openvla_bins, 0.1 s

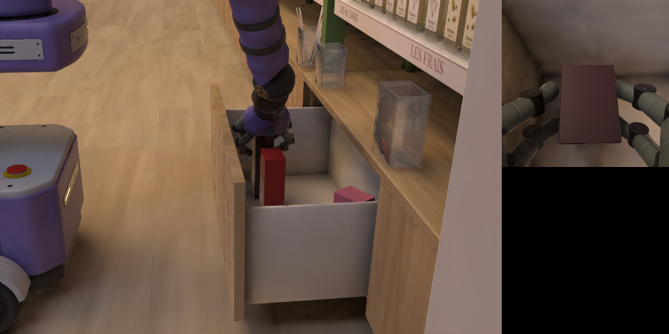R 25 -52 1276, -6 41 91, 99 -9 11, 45, tips 18 -30 145, 18 31 146, -18 30 146, -18 -31 146. Camera 675, 1 -92 -40

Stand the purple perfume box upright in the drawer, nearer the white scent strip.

128 128 128 128 128 128 112 128 128 128 128 128 128 128 128 128 128 128 128
